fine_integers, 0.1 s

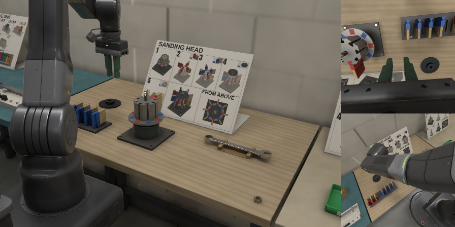R 529 172 206, -1 -1 -100, 5 100 -1, 23. Base. Camera -416 -582 603, 79 44 -42, 49 -87 1
52879,17220,20563,-756,-31344,91,2298,0,0,0

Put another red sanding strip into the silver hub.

51852,21695,19890,-753,-31357,6,2298,-12,11,0
